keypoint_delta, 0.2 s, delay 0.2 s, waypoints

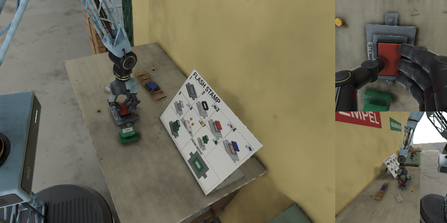R -153 757 692, -7 100 1, 88 6 47, 19, tips 0 -22 175, 30 21 177, 0 20 177, -30 20 178. Base. Camera 1616, 6 75 66, 100 -8 0

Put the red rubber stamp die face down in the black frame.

R494502501526502505500498492t500510497i500496499m500496499r500496499 B500500500
